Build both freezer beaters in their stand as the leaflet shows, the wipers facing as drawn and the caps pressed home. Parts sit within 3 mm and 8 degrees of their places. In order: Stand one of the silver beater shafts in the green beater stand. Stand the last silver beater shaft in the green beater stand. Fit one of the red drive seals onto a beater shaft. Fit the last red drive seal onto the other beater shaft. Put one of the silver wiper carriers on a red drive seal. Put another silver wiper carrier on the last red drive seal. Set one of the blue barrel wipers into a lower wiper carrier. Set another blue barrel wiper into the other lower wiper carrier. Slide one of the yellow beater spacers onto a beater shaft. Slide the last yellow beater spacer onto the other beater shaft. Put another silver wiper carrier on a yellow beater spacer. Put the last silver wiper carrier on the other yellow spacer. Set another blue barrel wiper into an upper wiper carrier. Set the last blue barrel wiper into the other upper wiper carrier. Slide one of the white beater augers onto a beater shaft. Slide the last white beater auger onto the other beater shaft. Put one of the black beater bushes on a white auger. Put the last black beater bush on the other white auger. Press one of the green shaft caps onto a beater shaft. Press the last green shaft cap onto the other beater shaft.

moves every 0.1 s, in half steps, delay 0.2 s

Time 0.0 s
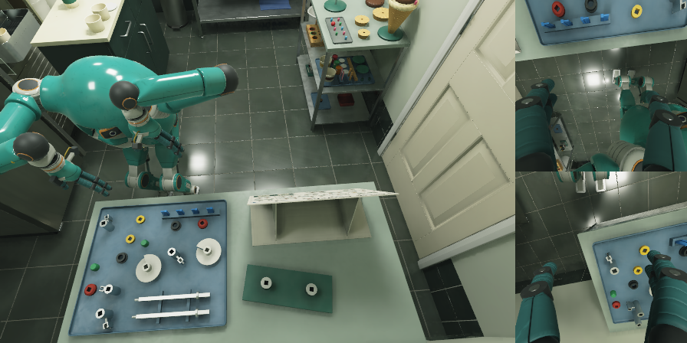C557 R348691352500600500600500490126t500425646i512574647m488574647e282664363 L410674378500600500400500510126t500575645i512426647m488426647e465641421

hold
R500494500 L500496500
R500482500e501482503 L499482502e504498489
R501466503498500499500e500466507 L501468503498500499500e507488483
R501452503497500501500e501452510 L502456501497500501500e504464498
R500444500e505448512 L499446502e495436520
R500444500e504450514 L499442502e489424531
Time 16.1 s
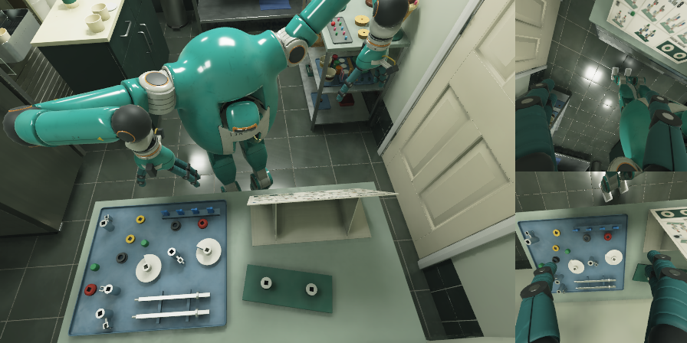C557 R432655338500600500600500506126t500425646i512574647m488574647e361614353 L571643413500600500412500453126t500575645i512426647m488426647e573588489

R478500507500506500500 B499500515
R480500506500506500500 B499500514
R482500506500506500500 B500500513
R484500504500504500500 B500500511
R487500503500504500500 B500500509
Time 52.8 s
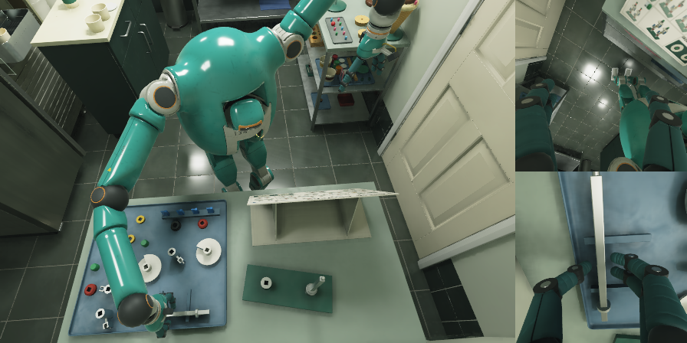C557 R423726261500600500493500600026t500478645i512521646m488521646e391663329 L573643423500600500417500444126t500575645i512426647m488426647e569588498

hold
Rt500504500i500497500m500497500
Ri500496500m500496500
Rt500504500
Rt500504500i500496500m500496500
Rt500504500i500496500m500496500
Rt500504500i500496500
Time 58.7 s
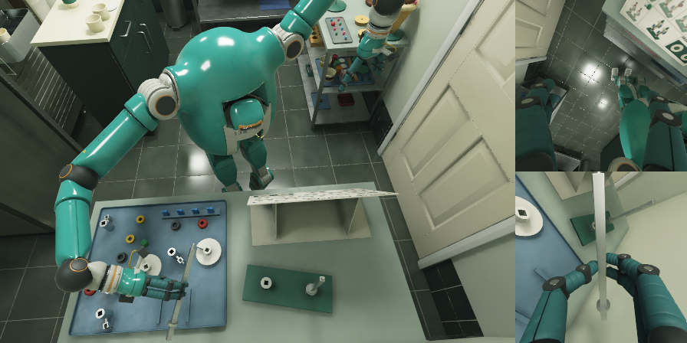C557 R444681276584554496547424456005t500489644i512512646m488512646e364663345 L573643423500600500417500444126t500575645i512426647m488426647e569588498

R522492509526516483500
R524494509526516483500
R526494510526514483500
R526492510526514483500
R526494510526514483500e498512506
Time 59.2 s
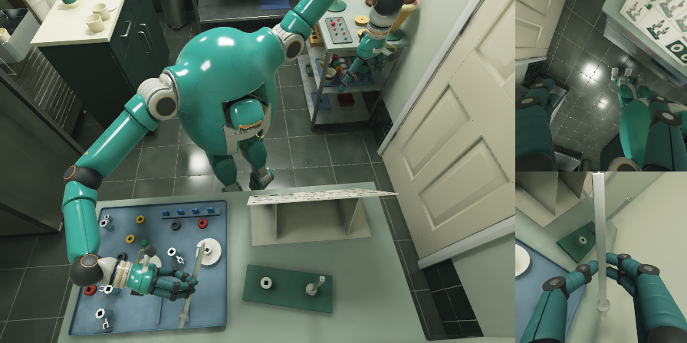C557 R451679278591541494527432432005t500489644i512512646m488512646e363667347 L573643423500600500417500444126t500575645i512426647m488426647e569588498

R526494510526512483500
R529496509529510481500
R529496509529510481500
R531496509529510481500
R531498509529510481500
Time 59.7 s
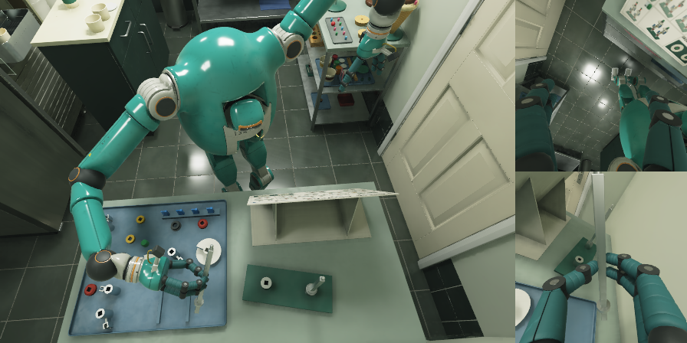C557 R458678280596527492507450414005t500489644i512512646m488512646e364672349 L573643423500600500417500444126t500575645i512426647m488426647e569588498

R531500509529508481500
R532498512529506481500
R534498512529506481500
R534498512527506481500e510518503
R531498509526504483500
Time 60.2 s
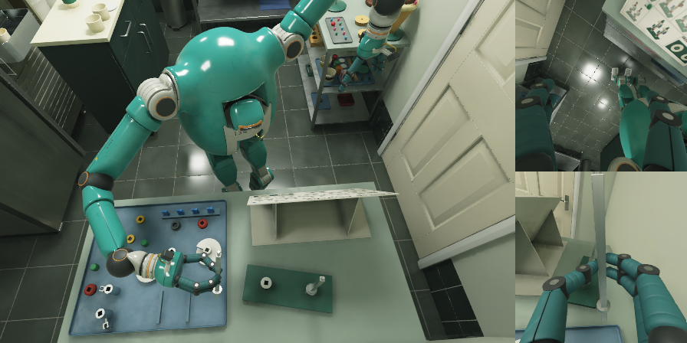C557 R467677283599513490494476403005t500489644i512512646m488512646e367679350 L573643423500600500417500444126t500575645i512426647m488426647e569588498

R527500506523502486500
R522500504518502489500
R515500505513502491500
R507498504
hold
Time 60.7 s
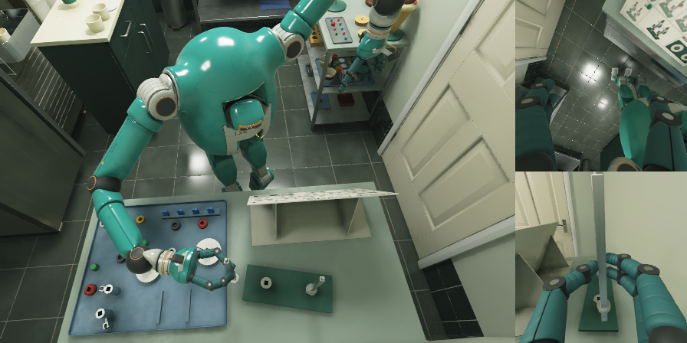C557 R475677285599501489489498401005t500489644i512512646m488512646e370683350 L573643423500600500417500444126t500575645i512426647m488426647e569588498

hold
hold
R510500501
R521502500500502500500
R534504500
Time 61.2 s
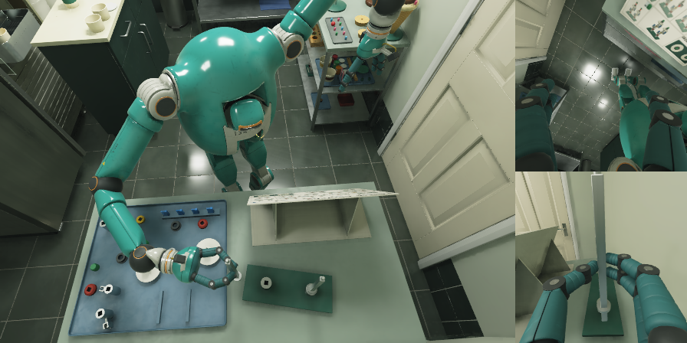C557 R476677285599501488488500401005t500489644i512512646m488512646e371683350 L573643423500600500417500444126t500575645i512426647m488426647e569588498

R544504501499502502500
R550504500
R552506501501502502500
R551512498
R542516498499500502500
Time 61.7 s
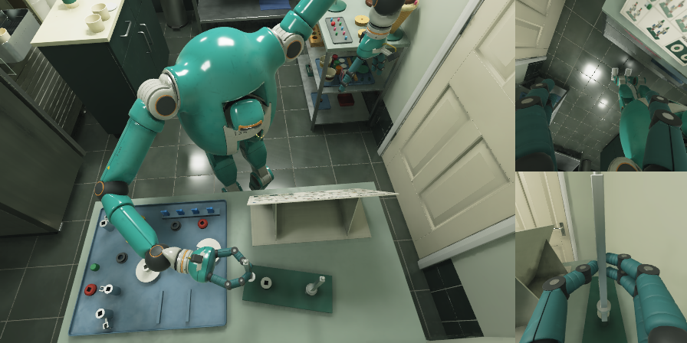C557 R488679285599502486486500401005t500489644i512512646m488512646e377684346 L573643423500600500417500444126t500575645i512426647m488426647e569588498

R530518498
R520514498
hold
R502500501
hold
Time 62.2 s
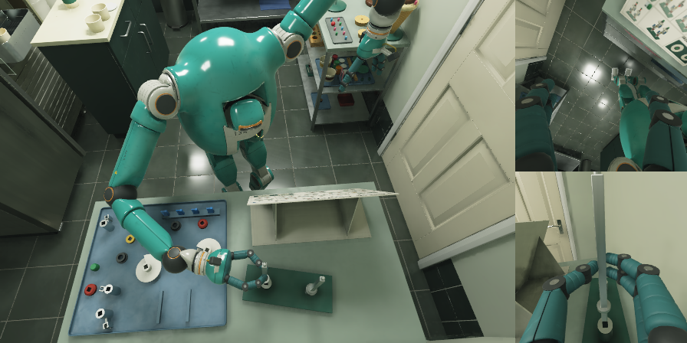C557 R495682285599503486487500401005t500489644i512512646m488512646e383686344 L573643423500600500417500444126t500575645i512426647m488426647e569588498

hold
hold
R498502499
R498506499
R500508500
R500508500
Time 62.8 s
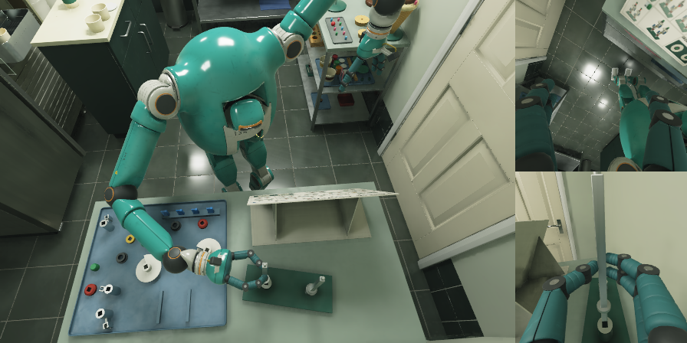C557 R495683284599503486486499401005t500489644i512512646m488512646e383687344 L573643423500600500417500444126t500575645i512426647m488426647e569588498

R500510500
R500512500
R500512500
R500510500t500525486m500476487
R500508500
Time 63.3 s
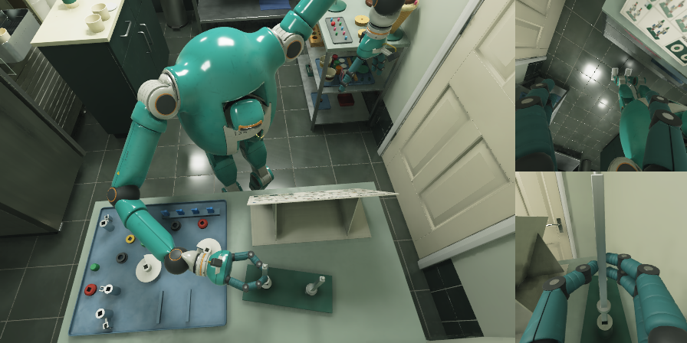C557 R495686284599503486486499401005t500489644i512512646m488512646e384689345 L573643423500600500417500444126t500575645i512426647m488426647e569588498

R500506500
hold
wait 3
R499500502
R499502502
R500504500
